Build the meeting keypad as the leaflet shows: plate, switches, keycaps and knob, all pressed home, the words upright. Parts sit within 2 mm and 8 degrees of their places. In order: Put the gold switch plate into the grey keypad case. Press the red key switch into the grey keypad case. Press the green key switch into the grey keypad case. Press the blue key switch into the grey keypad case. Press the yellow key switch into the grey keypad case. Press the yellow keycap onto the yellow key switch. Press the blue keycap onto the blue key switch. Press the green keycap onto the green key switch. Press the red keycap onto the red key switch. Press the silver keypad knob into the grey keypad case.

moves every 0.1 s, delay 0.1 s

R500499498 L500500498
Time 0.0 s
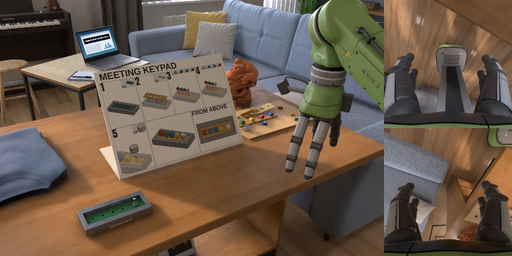C527 R677592562500600499441500419126t518426647i518574647m482574647r482426647e669540486 L562591401500600501559499581126t518574647i518426647m482426647r482574647e597556338

B502499498
B509495493
B518489486
L499500502 B527483479
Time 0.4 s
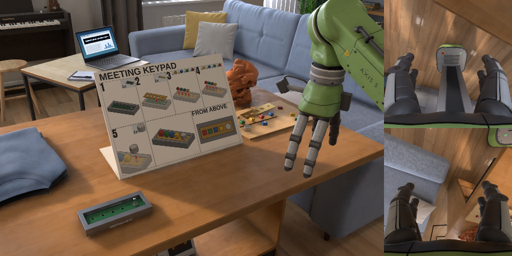C527 R680591564500600500439500421126t518426647i518574647m482574647r482426647e670540489 L561591405500600501560499580126t518574647i518426647m482426647r482574647e595556343

B535477473
B542473468
B548469463
B552467460
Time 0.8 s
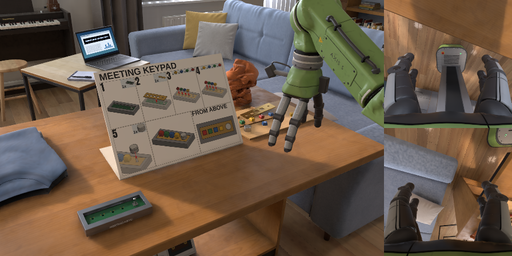C527 R691592580500600499432500427126t518426647i518574647m482574647r482426647e675540506 L559591433500600500567499574126t518574647i518426647m482426647r482574647e587556367

B555465458
B556463457
B555464457
B554465458
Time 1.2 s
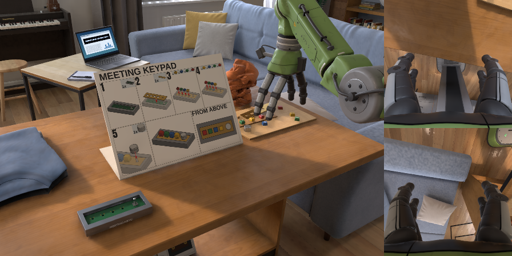C527 R709592599500600499424500435126t518426647i518574647m482574647r482426647e685540527 L560591470501600500576499565126t518574647i518426647m482426647r482574647e580556400

B550467460
B545470465
B540475469
B532480475
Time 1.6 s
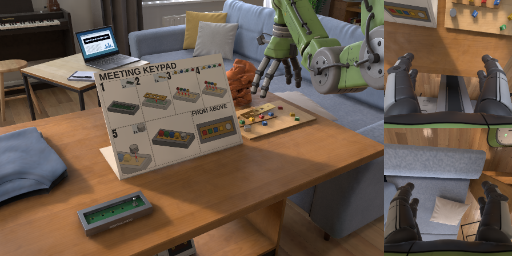C527 R727593614500600499417499444126t518426647i518574647m482574647r482426647e694541544 L565591501500600500582500557126t518574647i518426647m482426647r482574647e577556429

B524485481
B516490488
hold
hold
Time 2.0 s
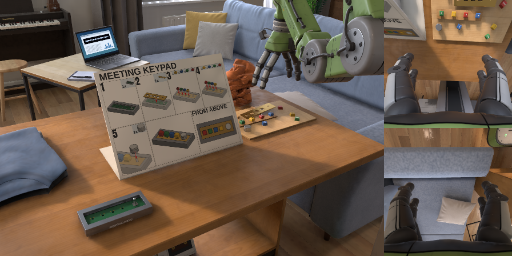C527 R734592619500600499415499447126t518426647i518574647m482574647r482426647e699541550 L567591512500600500585500553126t518574647i518426647m482426647r482574647e577556440

hold
R499497496
hold
hold
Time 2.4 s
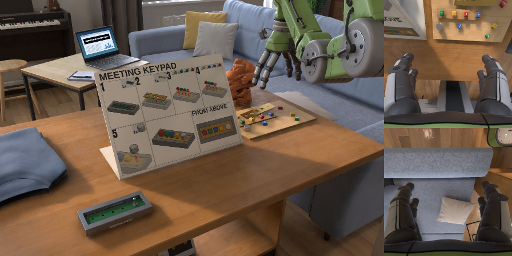C527 R734592617500600499415500447126t518426647i518574647m482574647r482426647e699540550 L567591511501600500585499553126t518574647i518426647m482426647r482574647e577556440

hold
hold
L500499497
hold
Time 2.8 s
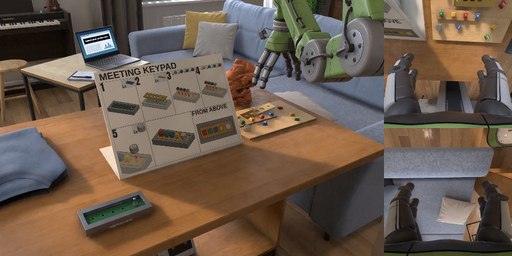C527 R734592618500600499415499447126t518426647i518574647m482574647r482426647e699540550 L567591512500600500585500553126t518574647i518426647m482426647r482574647e577556440

hold
L499501502500497500500t500494500i500506500m500506500r500494500
L498503507500493500500t500489500i500511500m500511500r500489500
L498504511500489500500t500488500i500512500m500512500r500488500
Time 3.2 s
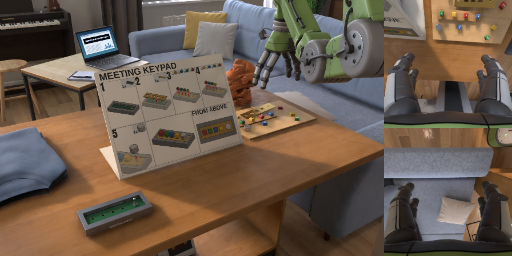C527 R734592618500600499415499447126t518426647i518574647m482574647r482426647e699540550 L567592513500600500582500557120t518568647i518432647m482432647r482568647e576557441

L499505513500486500500t500491500i500511500m500511500r500489500
L499507514501483500500t500493500i500511500m500511500r500489500
L498507515501482500500t500495500i500511500m500511500r500489500
L497507516501481500500t500495500i500511500m500511500r500489500e498505517
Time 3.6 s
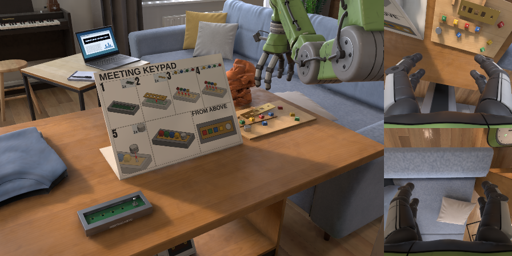C527 R734592618500600499415500447126t518426647i518574647m482574647r482426647e698540550 L566595519500600500566500575096t518557647i518446647m482446647r482554647e575560448

L496507516501481500500t500494500i500511500m500511500r500489500
L497508516501481500500t500493500i500504500m500504500r500496500e498504516
L497508516501481500500t500492500i500504500m500504500r500496500
L497507515501481500500t500491500i500503500m500503500r500497500e498502515
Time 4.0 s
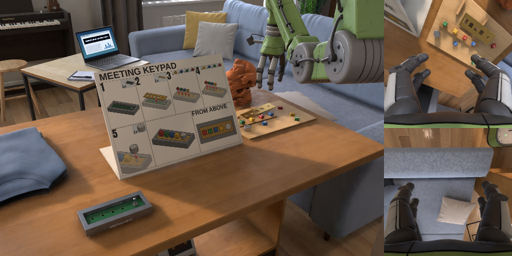C527 R734592618500600499415500447126t518426647i518574647m482574647r482426647e699540550 L565598527500600500543500590079t518549647i518454647m482454647r482546647e574561455

L496505515501481500500t500497500i500511499m500511499r500489499
L497506515501481500500t500502500i500502500m500502500r500498500e498500515
L497507516501481500500t500498500
L498507516501481500500e498500516
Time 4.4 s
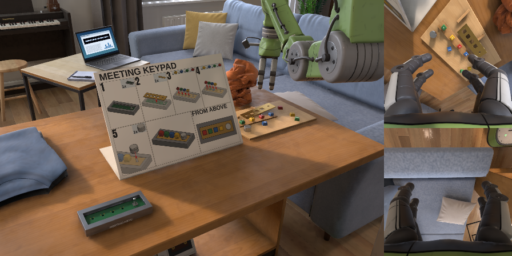C527 R734592618500600499415500447126t518426647i518574647m482574647r482426647e699540550 L564601534500600500516500599072t518547647i518459647m482459647r482541647e573562461

L497507516501482500500
L497507515501482500500
L497508514501481500500
L497507514501481500500
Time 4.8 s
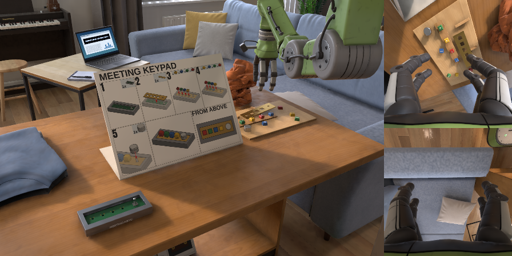C527 R734592618500600499415499447126t518426647i518574647m482574647r482426647e699540550 L562605541500600500489500599070t518543647i518457647m482457647r482543647e572563467

L497506515500481500500
L496506516500481500500
L496507516501481500500
L497507516501481500500
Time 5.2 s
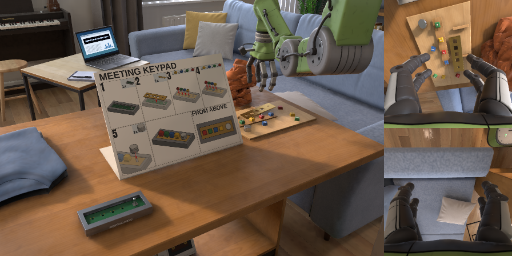C527 R734592618500600499415500447126t518426647i518574647m482574647r482426647e699540550 L561608548500600500462500592070t518543647i518457647m482457647r482543647e571564474

L498507516501482501500
L498506515501484501500
L498505512501486500500
L498503509501489500500
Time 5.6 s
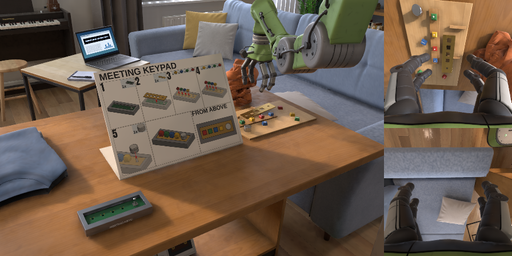C527 R734592618500600499415500447126t518426647i518574647m482574647r482426647e699540550 L560611555500600500441500581070t518543647i518457647m482457647r482543647e571563480

L498502505501493500500
L499500502501497500500
hold
hold
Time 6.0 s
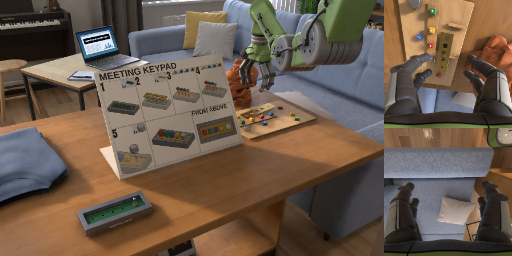C527 R734592618500600499415499447126t518426647i518574647m482574647r482426647e699540550 L560612557499600501435499576070t518543647i518457647m482457647r482543647e570563482

hold
hold
L500499498
L499499497
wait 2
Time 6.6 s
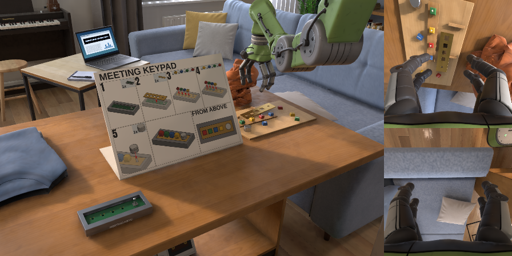C527 R734592618500600499415499447126t518426647i518574647m482574647r482426647e699540550 L559612557499600501436499577070t518543647i518457647m482457647r482543647e570563481

L500499498
hold
Lt500497500i500503500m500503500r500497500
L502504499501501499500t500492500i500505500m500505500r500495500
L504509499501502498500t500495500
L506515499502504497500t500495500i500505500m500505500r500495500
